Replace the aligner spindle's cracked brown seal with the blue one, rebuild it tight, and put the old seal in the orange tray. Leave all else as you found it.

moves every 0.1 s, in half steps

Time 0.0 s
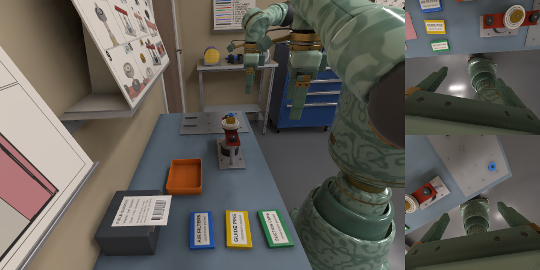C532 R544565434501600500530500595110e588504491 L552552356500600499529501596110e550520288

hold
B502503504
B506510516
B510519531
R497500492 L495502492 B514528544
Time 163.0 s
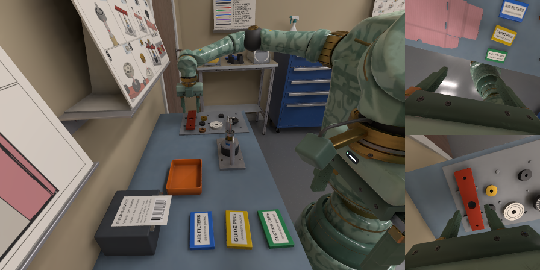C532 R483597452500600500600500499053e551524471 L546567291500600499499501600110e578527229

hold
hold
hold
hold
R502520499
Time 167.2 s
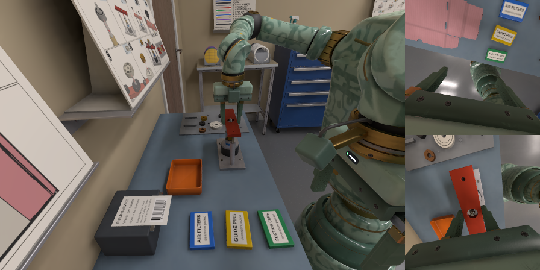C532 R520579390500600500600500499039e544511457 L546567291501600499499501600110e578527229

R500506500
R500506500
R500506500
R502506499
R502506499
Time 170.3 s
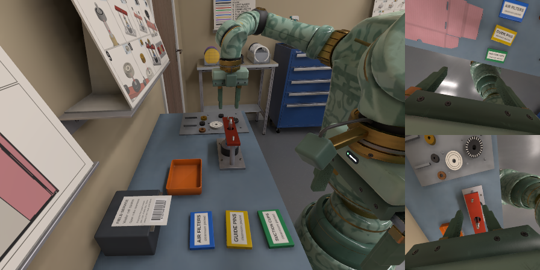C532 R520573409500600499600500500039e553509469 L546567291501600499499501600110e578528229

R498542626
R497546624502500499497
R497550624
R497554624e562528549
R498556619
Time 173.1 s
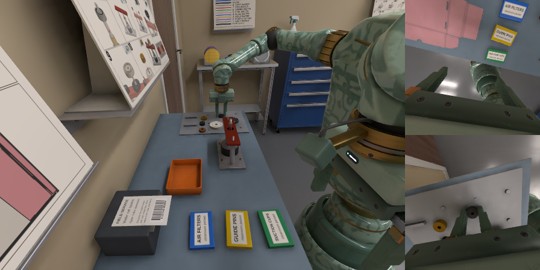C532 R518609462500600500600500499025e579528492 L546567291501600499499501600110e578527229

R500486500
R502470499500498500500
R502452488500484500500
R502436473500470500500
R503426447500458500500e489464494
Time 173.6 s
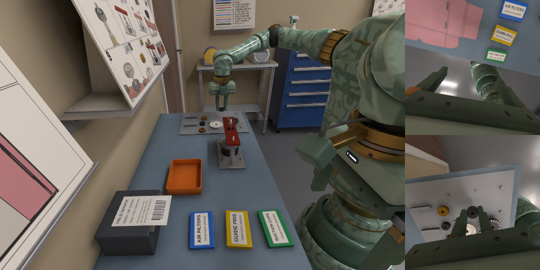C532 R518597458499600500599501514025e580525492 L546567291501600499499501600110e578527229

R503424421499448498500e471460481
R503426404501444497500
R504434395502442499500
R504442391500442500500
R503448387499440498500
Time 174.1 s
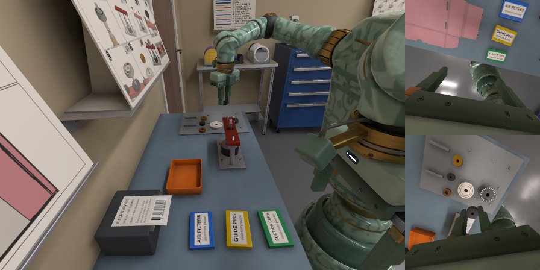C532 R519579432499600501578500562025e570514485 L546567291501600499499501600110e578527229

R503454383499440498500
R504458380499442498500
R504464380498442501500
R503470378498442501500e442466418
R505478376497442499500e442472409
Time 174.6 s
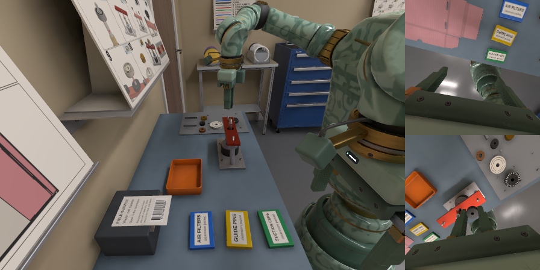C532 R520569400500600501535499594025e553504466 L546567291501600499499501600110e578527229

R503486376497442499500e447480403
R503502383498444501500
R502518396498450501500
R500534425498458501500
R500544457498468501500
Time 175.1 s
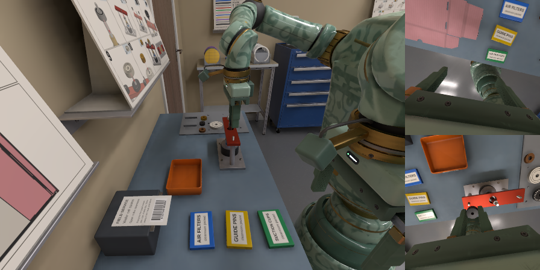C532 R520573374500600501489499599025e541503443 L546567291501600499499501600110e578528229

R500538483498482501500
R500524494
R499510498
hold
R501500502
hold
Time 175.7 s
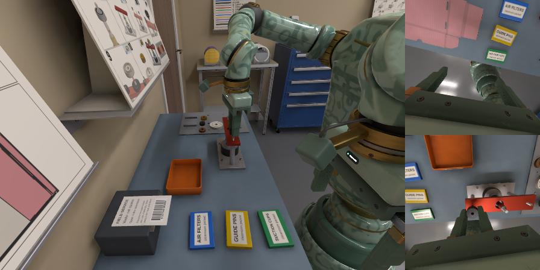C532 R520578373500600500485500599025e539506441 L546567291501600499499501600110e578528229

hold
hold
R502502499
R502506499
R502508499
R500510500
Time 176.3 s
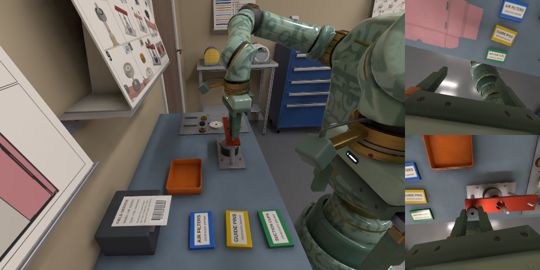C532 R520579373500600500485500599025e539507440 L546567291501600499499501600110e578528229

R501510502
R501510502
R502510499
R502512499
R503510501
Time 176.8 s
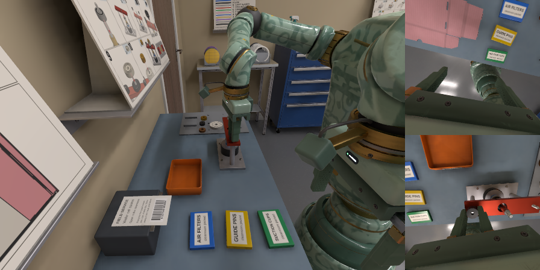C532 R520583373500600500485500599025e538508440 L546567291501600499499501600110e578528229

hold
hold
R503500501500550500500
R503500501500598500500
R503500501500616500500
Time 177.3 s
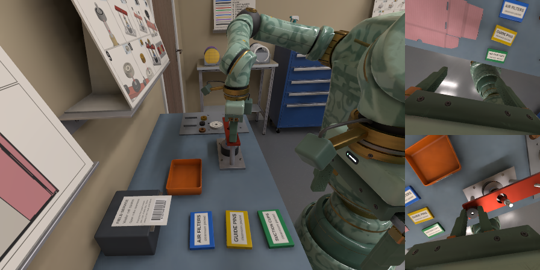C532 R520583373500600500530500595025e538509441 L546567291501600499499501600110e578528229

R503500501500618500500
R503500501500620500500
R503500501498618501500
R503500501498618501500
R503500501498620501500
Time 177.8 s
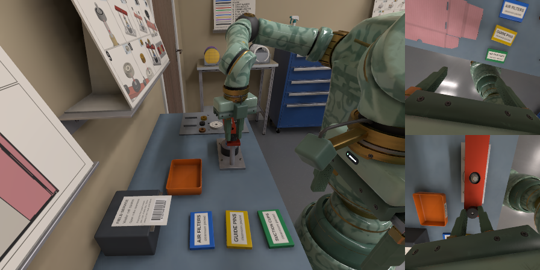C532 R520583373500600501599500517025e537513441 L546567291501600499499501600110e578528229

R503500501498620501500
R503500501498618501500
R502500499498618501500
R502500499498618501500
R503500501499618503500
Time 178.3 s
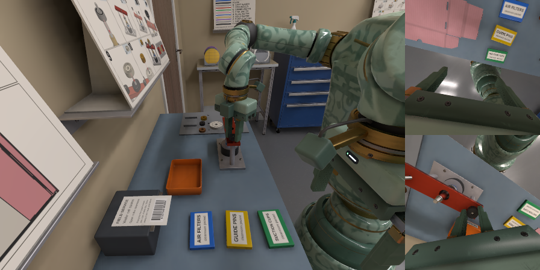C532 R520583373500600500560500420025e536518442 L546567291501600499499501600110e578528229

R503500501501620502500e498530505
R503500501500620500500
R503500501500618500500
R503500501500616500500
R503500501498618501500
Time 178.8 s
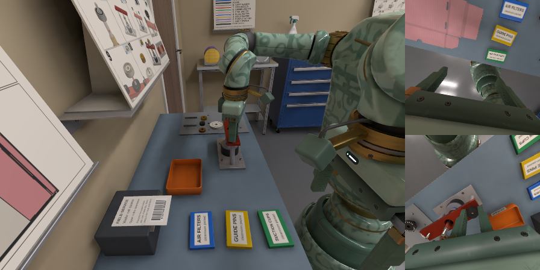C532 R520583373500600500457500410025e536525443 L546567291501600499499501600110e578527229

R503500501498618501500
R503500501498618501500
R503500501498618501500
R503500501498618501500
R503500501498620501500
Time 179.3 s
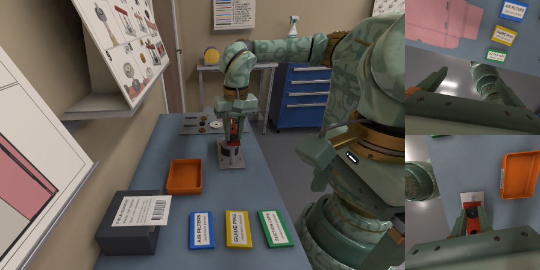C532 R520583373500600501400500497025e536532443 L546567291501600499499501600110e578527229

R503500501498618501500
R503500501498608501500
R503500501498598501500e502540495
R503500501500574500514e504552490
R503500501500538500511
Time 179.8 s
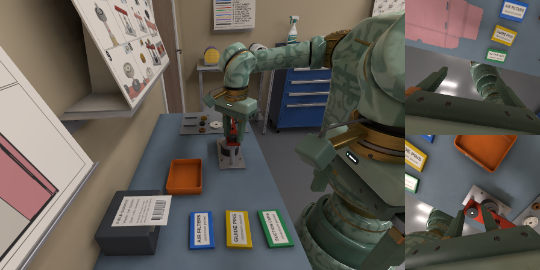C532 R520583373501600501432500573037e536542441 L546567291501600499499501600110e578527229

hold
hold
R500500500500472500500
R500498500500426500500
R500498500500394500500
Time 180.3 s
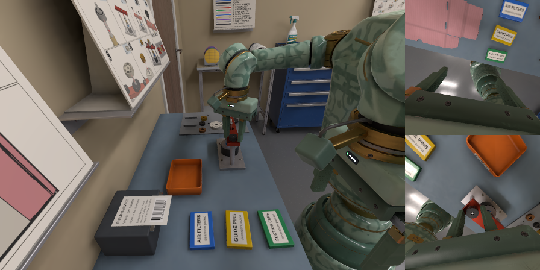C532 R520583373500600500412500547036e536541442 L546567291501600499499501600110e578527229

R500498500500384500500
R502498499500382500500
R500498500500382500500
R501498502500382500500
R501498502500384500500
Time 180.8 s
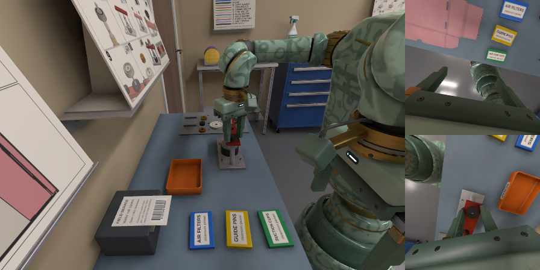C532 R520583373500600500418500442036e536532443 L546567291501600499499501600110e578527229

R502498499500384500500
R502498499500382500500
R502498499500382500500
R500500500502384499500
R500500500502384499500
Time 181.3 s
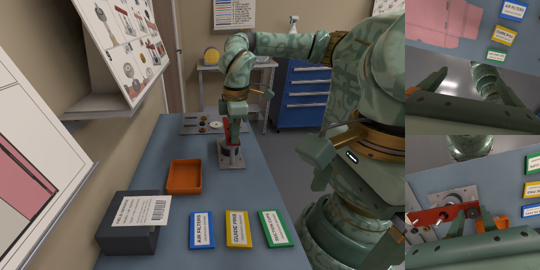C532 R520583373500600501513501401036e536525443 L546567291501600499499501600110e578527229

R500498500500382500500e502480499
R503498501500382500500
R501498502500382500500
R500498500500384500500
R500498500500384500500
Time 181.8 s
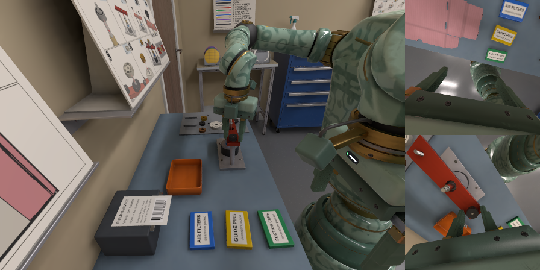C532 R520583373500600500594500466036e537519442 L546567291501600499499501600110e578527229

R502498499500382500500
R503498501502382499500
R503498501502382499500
R500498500499382498500
R500500500499382498500
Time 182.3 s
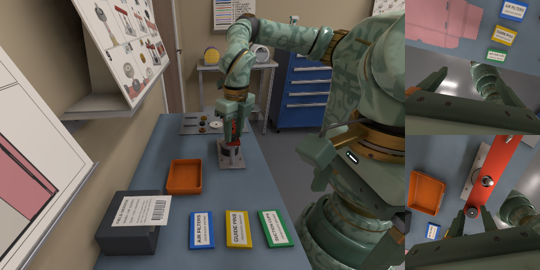C532 R520583373500600500573500568036e537513442 L546567291501600499499501600110e578527229

R500500500502382499500
R502498499502382499500
R502498499500382500500
R500498500500408500484
R501498502500456500500
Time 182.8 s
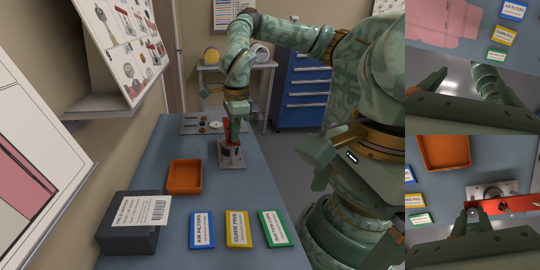C532 R520583373500600500486500599025e538509440 L546567291501600499499501600110e578527229

hold
hold
R500500500500500500494
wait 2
R500500500500550500500
R500500500500598500500
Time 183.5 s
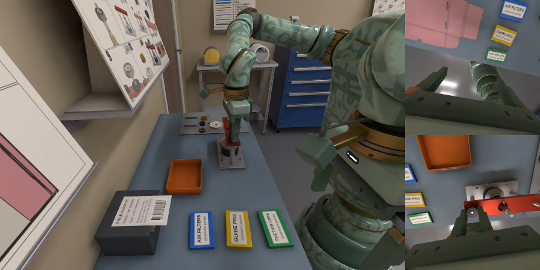C532 R520583373500600500499500600025e538510440 L546567291501600499499501600110e578527229

R500500500498616501500
R501500502498618501500e497522508
R501500502498618501500
R501500502498618501500
R501500502501618502500
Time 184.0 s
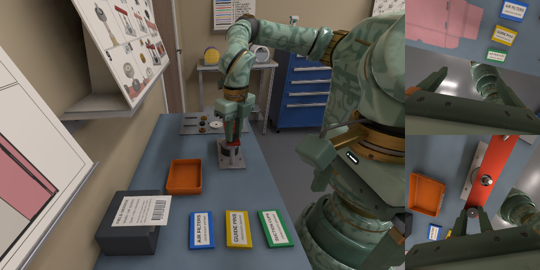C532 R520583373500600500588500548025e537514442 L546567291501600499499501600110e578527229

R501500502501618502500
R501500502500618500500
R501500502498618501500
R503500501499618503500
R503500501500618500500
